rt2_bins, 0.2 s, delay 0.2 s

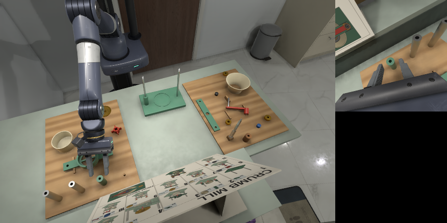R 759 -212 917, 70 -21 -68, -29 -96 1, 43. Base. Camera 1039 -62 1582, -53 22 -82, 38 93 0

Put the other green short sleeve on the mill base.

0 134 126 119 128 128 128 159 128 128 128
